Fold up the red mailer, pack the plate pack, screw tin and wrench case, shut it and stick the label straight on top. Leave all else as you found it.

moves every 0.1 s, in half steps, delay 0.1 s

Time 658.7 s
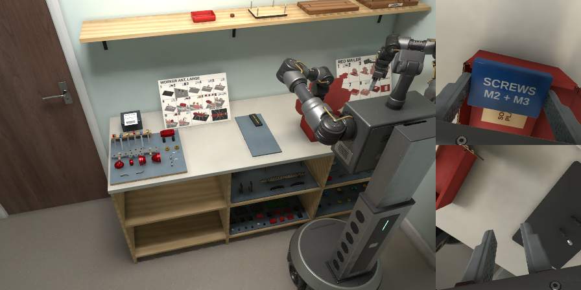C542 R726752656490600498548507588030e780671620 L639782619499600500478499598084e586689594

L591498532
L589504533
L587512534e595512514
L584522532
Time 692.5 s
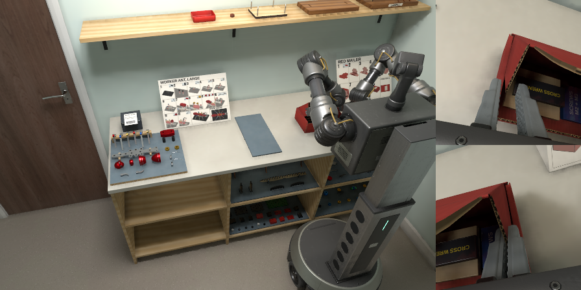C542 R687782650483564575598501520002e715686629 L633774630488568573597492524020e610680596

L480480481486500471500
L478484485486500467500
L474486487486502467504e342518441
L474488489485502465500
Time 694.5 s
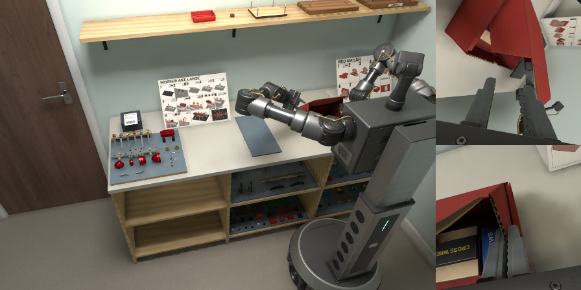C542 R687782650484565575598501520002e715686629 L621759625577555533536420549032e533704551

L513492511486500467505
L512490509485500465500
L514490508485500465500
L515490510485502465500
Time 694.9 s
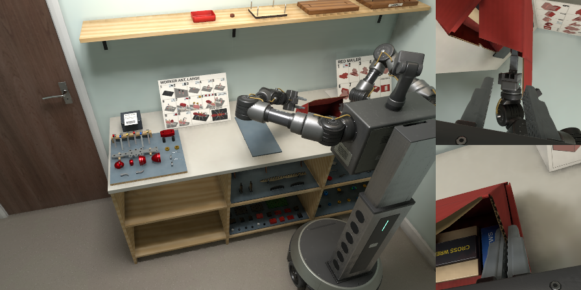C542 R687782650484565575598501520002e715686629 L624758627589538527516420558037e533712552

L514490513485502465500
L511490512486500467500
L510490510486500467500
L509490509487500468500
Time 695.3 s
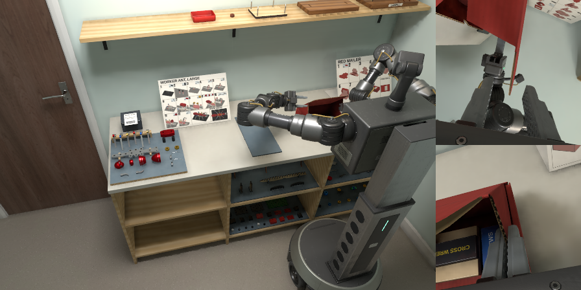C542 R687782650484565575598501520002e715685629 L627755630596515523495426567037e535725554

L508492507489500472500
L504494507493500479500
L503496505495500487500
L502498504496500493500
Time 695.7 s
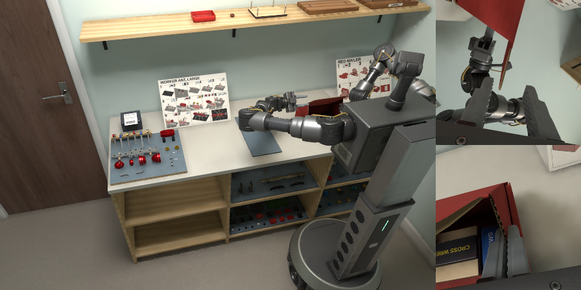C542 R687782650484565575598501520002e715685629 L627754631597502522485432572037e537731554

hold
hold
L512506498505500502500
L525512495508500502494e506502511
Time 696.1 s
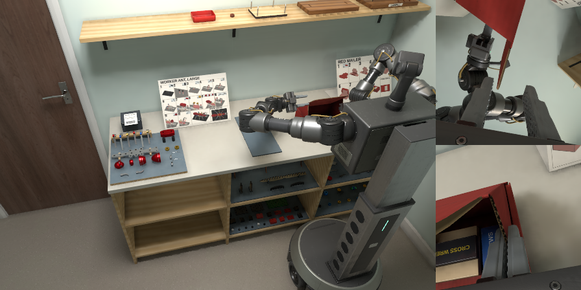C542 R687782650484565575598501520002e715686629 L628754632597500522484433572037e537733554

L537510500507500501500
L541502507503500501488
L544500510500500500500
L542498509500500500492
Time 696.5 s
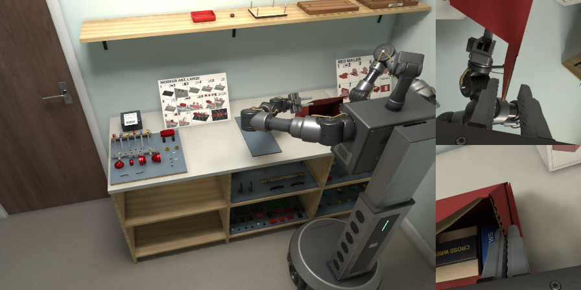C542 R687782650484564575598501520002e715686629 L637756632598500522484430570025e540734559

L535500506
L526498506500498500493
L516500505
L508500502500500500500
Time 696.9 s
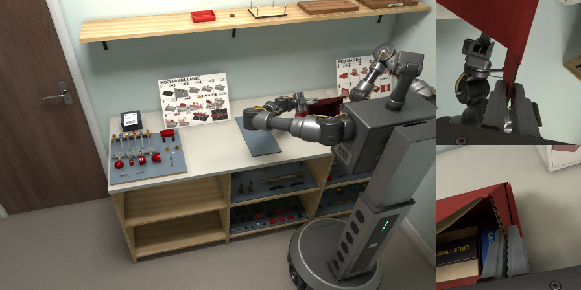C542 R687782650484564575598501520002e715686629 L643756634597500523484430570009e543736562

hold
hold
L500500500500500500492
hold
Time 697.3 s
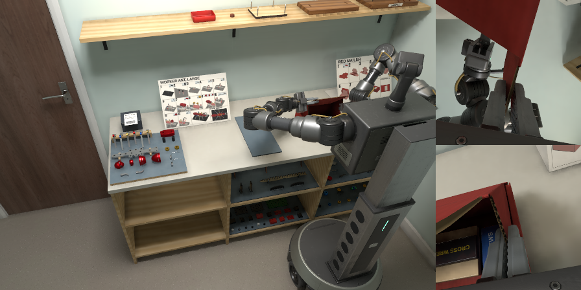C542 R687782650484564575598501520002e715686629 L643756634597500522484430570003e543736562

R500502500500500500514 L500498500
R500502500500500500512
hold
hold
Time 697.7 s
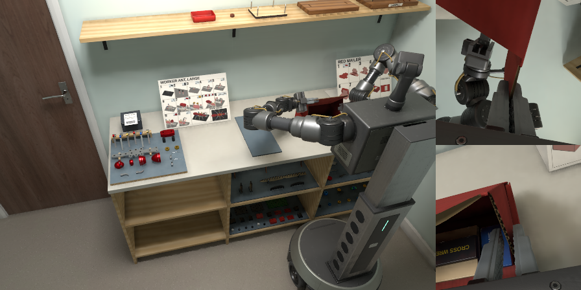C542 R687782650484565575598501520016e715686629 L643756634597500522484430570003e543736562

R502498499
R502492492
R506486483
R510478476498498501500
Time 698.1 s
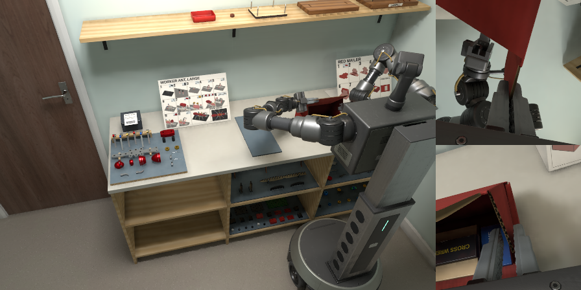C542 R687781649484565575598502520014e714685629 L643756634597500522484430570003e543735562

R518474474494498501500
R530472476487498505500
R539472479481498506500
R543476483477496508500
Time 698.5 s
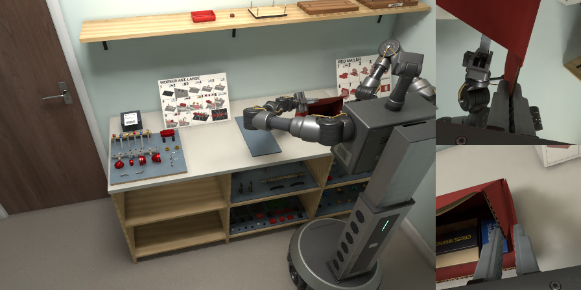C542 R693775644481570569598506521014e726678629 L643755634597500522484430570003e543735562

R541478484474496510495
R537480484471494509500
R531478481470494507500
R519476476469494506506
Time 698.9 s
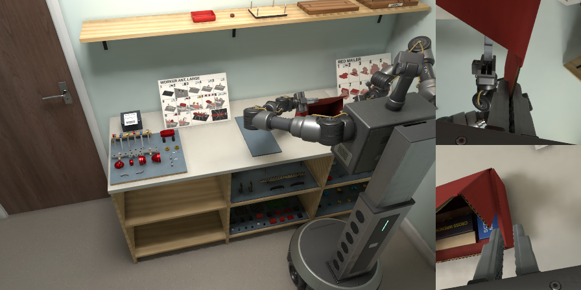C542 R700772641475579555596515522008e754677629 L643755634597500522484430570003e543735562

R507472471471494505500
R494470469471494502500
R483470468475494500490
R468474467477494496500e479464491
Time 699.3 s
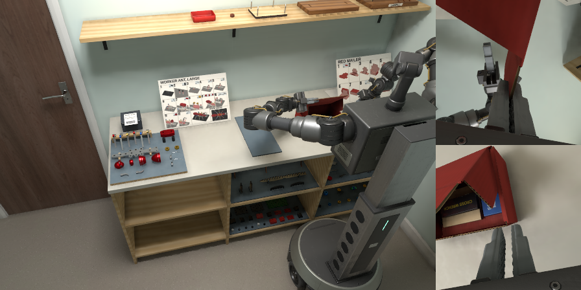C542 R700765634471589535595522523009e773673623 L643755634597500522484430570003e543735562

R456478465481496495500
R446478468484496495500
R443480472488496495500
R446486477493498495500
